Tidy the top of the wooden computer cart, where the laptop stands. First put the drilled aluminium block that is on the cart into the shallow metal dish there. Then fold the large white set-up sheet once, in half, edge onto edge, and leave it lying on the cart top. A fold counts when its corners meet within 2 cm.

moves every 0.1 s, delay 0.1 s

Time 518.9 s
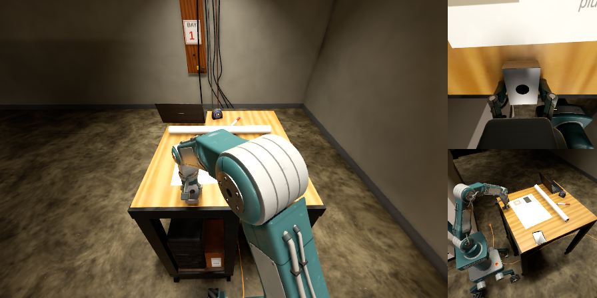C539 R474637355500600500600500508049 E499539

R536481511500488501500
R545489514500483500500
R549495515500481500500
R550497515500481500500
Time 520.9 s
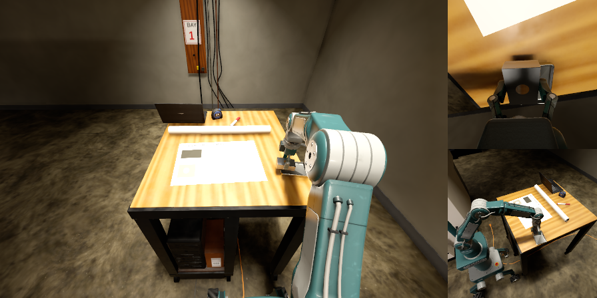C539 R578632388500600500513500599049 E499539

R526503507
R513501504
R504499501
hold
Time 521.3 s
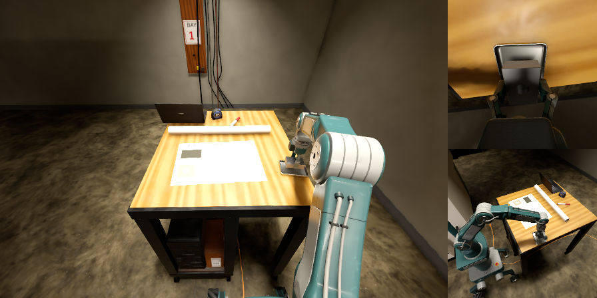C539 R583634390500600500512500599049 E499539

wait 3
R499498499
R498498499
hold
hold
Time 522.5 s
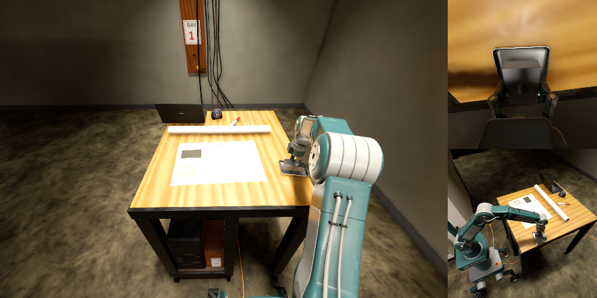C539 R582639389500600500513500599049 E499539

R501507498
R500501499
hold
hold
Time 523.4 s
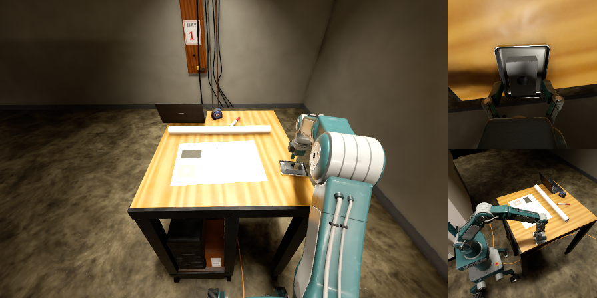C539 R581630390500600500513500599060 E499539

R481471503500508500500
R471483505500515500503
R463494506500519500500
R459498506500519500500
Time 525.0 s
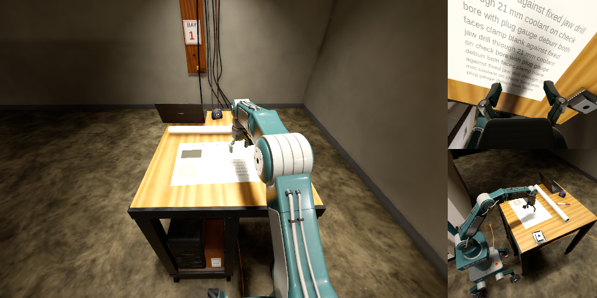C539 R514625403501600499594500535066 E499539

R459500507500519500500
R460499507501518501500
R467499506501515501500
R477499503500511500500
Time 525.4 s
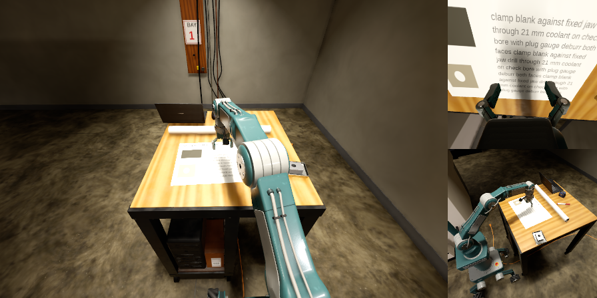C539 R499625406500600500599500513069 E499539

R489499501500506500500
hold
hold
R501498499
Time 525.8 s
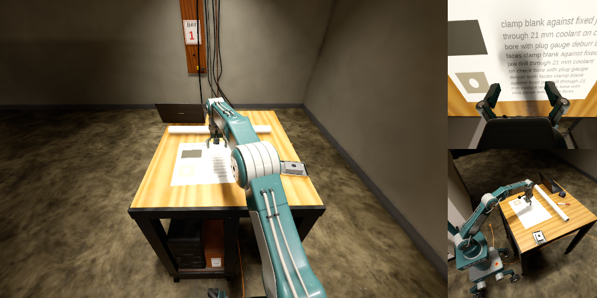C539 R496625406500600500600500508069 E499539

R501500499
R502509500
R503520501500501500500
R503528502
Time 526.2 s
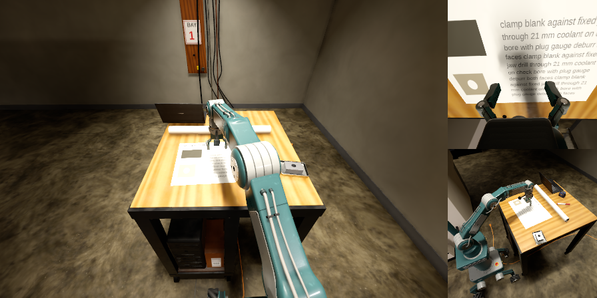C539 R496630407500600500600500507069 E499539

R503530502
R503525501
R502518500
R501513500
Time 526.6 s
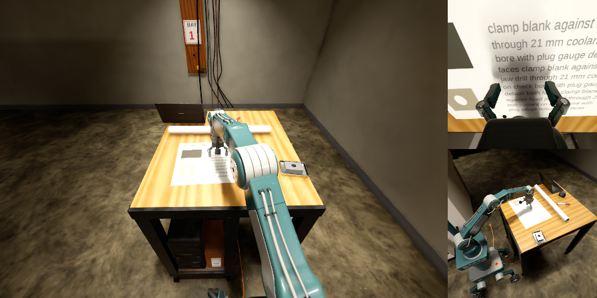C539 R497642408500600500600500507069 E499539

R501511499500501500500
R501510499
R501509499
R501505499
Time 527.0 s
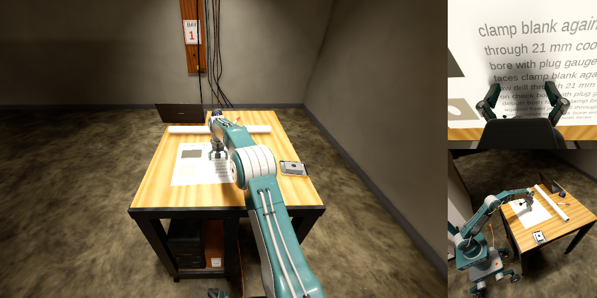C539 R497646408500600500600500506070 E499539

hold
R501504499500500500490
hold
hold
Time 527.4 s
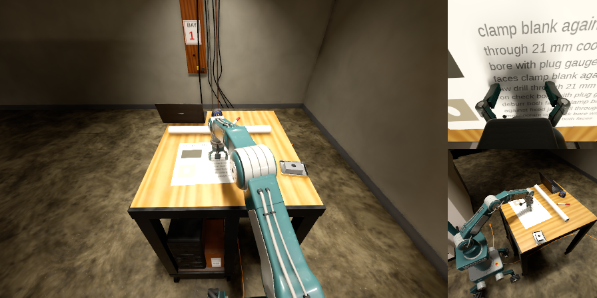C539 R497646408500600500600500506067 E499539

hold
R501505498499500500490
R501502498499500500490
R501502498499500500490
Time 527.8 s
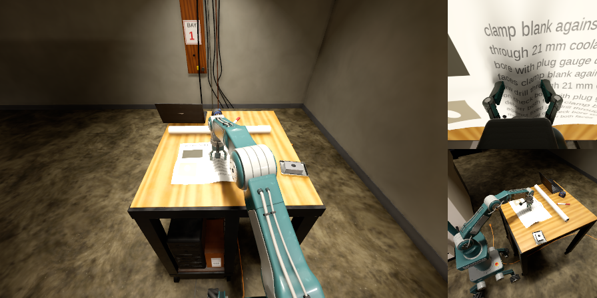C539 R497644408500600500600500506056 E499539

hold
hold
R501504498499500500490
R501504498499500500490
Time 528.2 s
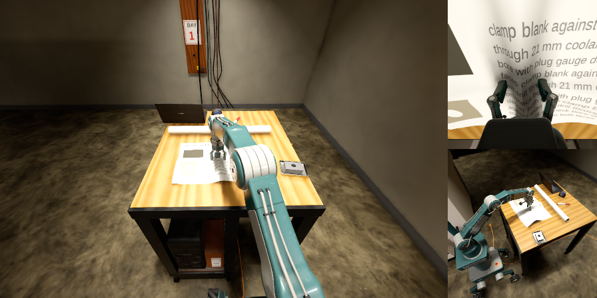C539 R497644408500600500600500506045 E499539

R501506498500500500505
hold
hold
hold
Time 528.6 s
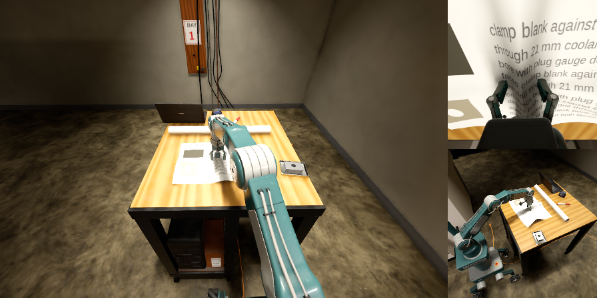C539 R497644408500600501600500506051 E499539

hold
hold
hold
hold
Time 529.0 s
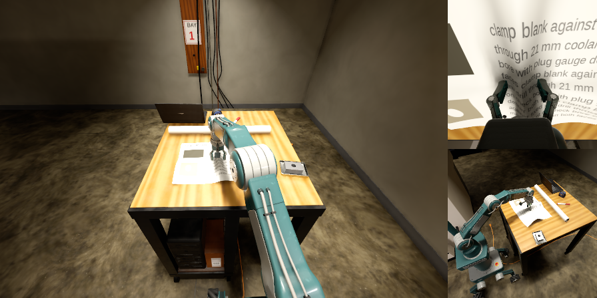C539 R497644408500600501600500506051 E499539

R502504498499500500490
R502504498499500500490
R501504498499500500490
R501506498499500500493
R501506498
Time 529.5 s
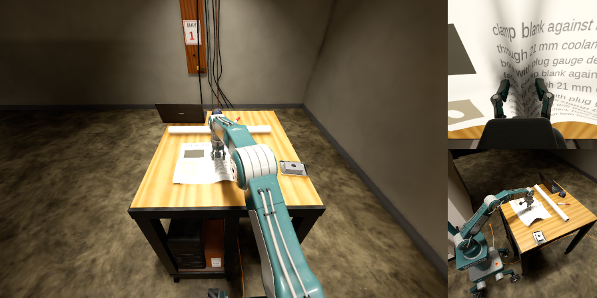C539 R497644408500600501600500506041 E499539

hold
R501506498499500500490
R501504498
R501503498499500500490
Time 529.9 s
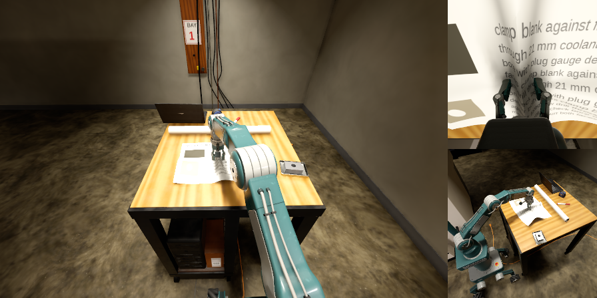C539 R497643408500600501600500506031 E499539

R501501498499500500490
R501499498499500500490
R501494498
R501487498500500501494
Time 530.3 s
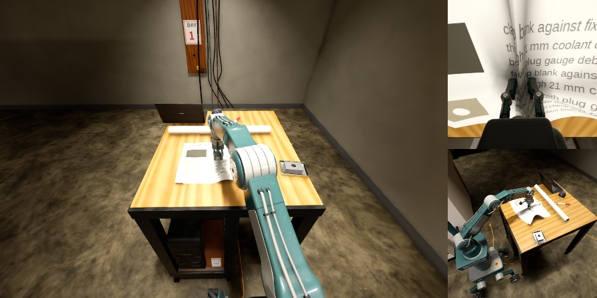C539 R497643408501600500600499506015 E499539

R501479499
R501473499500500500495
R501469499500500500495
R501467498
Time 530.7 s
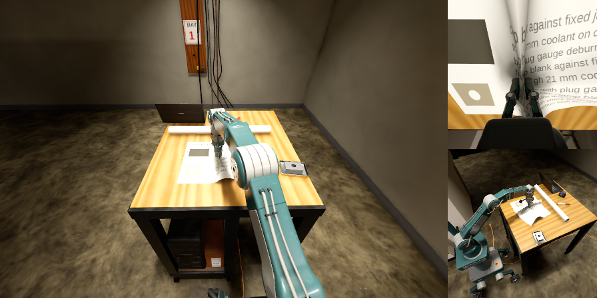C539 R497634408500600500600500506002 E499539

R501468497
R501468495
R501464493
R502457491
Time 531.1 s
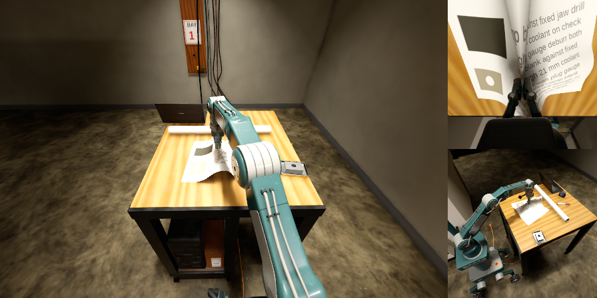C539 R497621407500600500600500506002 E499539

R502455489
R502455488
R502457488
R502461489
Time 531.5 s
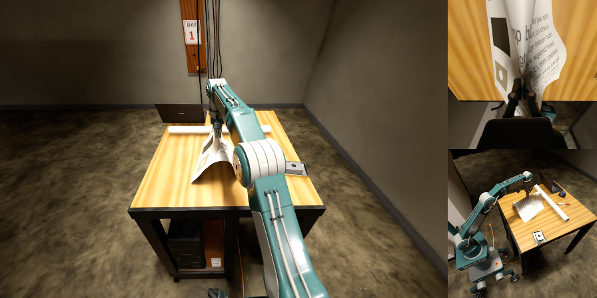C539 R497600402500600500600500506002 E499539

R501468491
R501479494
R501489496
R502496498
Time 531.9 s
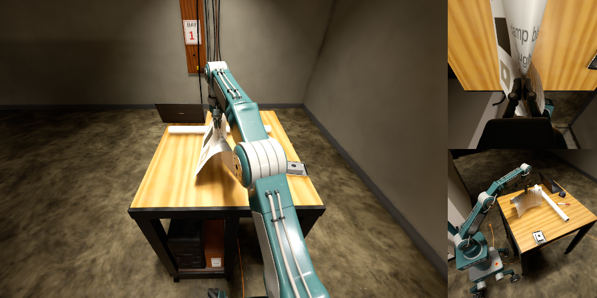C539 R497591399500600500600500506002 E499539

hold
hold
hold
hold
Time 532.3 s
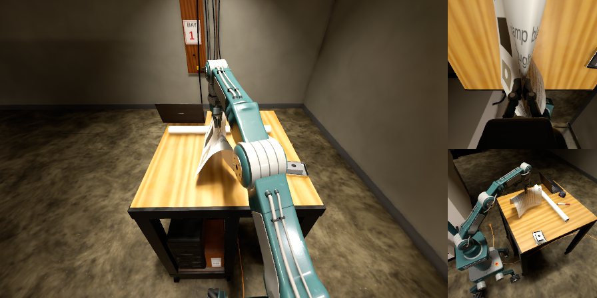C539 R498591399500600500600500506002 E499539

R502498499
hold
hold
hold
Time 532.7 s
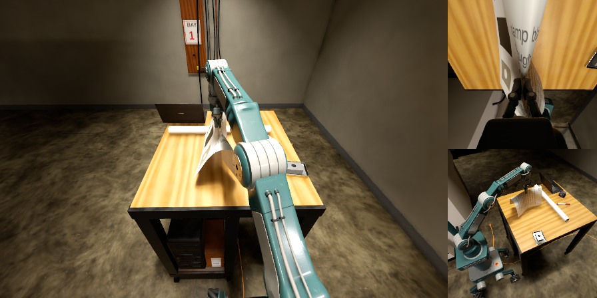C539 R498591399500600500600500506002 E499539

hold
hold
hold
hold
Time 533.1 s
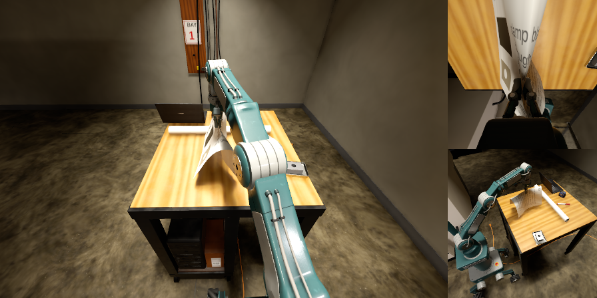C539 R498591399500600500600500506002 E499539

R501496499500499507500
R500493499499498515500
R499492498498498519500
R498492498498498519500
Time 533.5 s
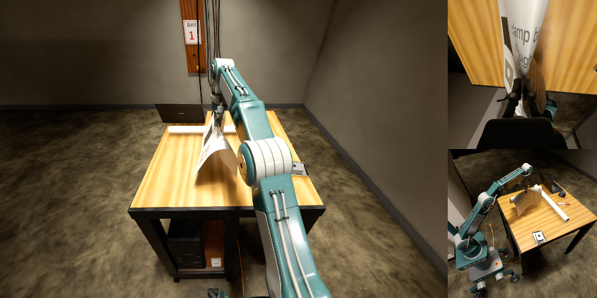C539 R497589399483598498598517508002 E499539

R499493499499498519500
R500495499499498519500
R499498499498498519500
R499499499498499519500
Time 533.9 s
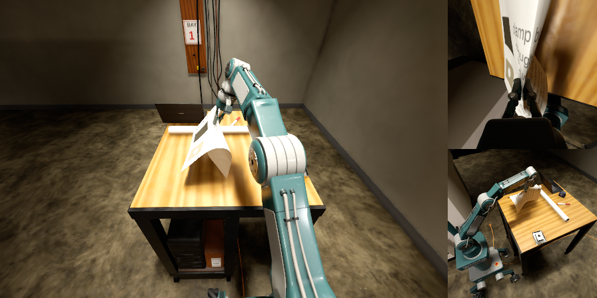C539 R496588399457590495589544510002 E499539

R500501499497499518500
R500503498497498518500
R500506499498498519500
R500505499498499519500
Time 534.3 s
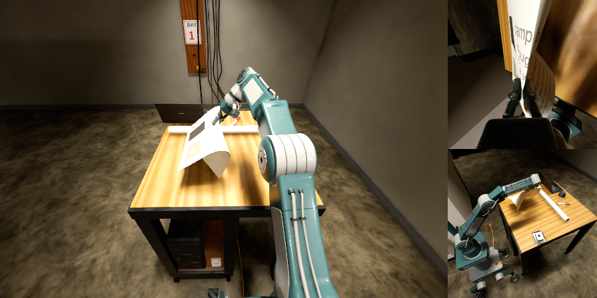C539 R495590399435575490574566510002 E499539

R501506500498499517500
R501508501498498515500
R501514502497498516500
R501520504497498517500
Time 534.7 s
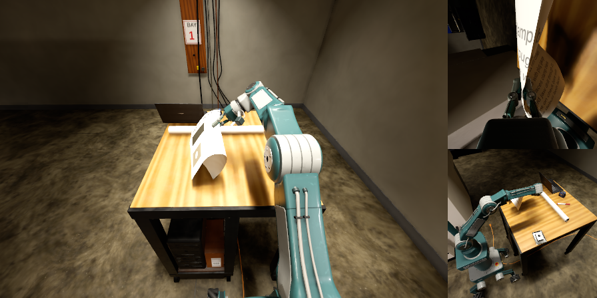C539 R495594400419557486556582509002 E499539

R502523506497498517500
R505524506497498517500
R508526506498498512500
R512528507499499506500
